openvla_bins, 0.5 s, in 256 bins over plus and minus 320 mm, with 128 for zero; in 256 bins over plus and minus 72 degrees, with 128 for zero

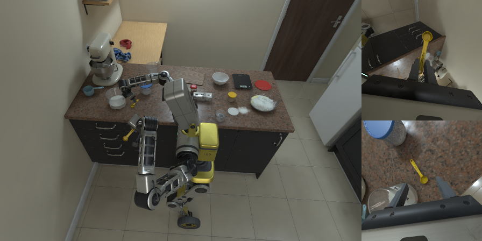R -384 -175 1623, 7 34 94, 69 67 -29, 71. L -224 39 1011, -47 12 88, -71 -64 -29, 13. Base. Camera 1213, 3 -67 -74

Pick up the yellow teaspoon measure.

132 130 135 131 117 86 165 128 128 128 128 128 128 1 128 128 128
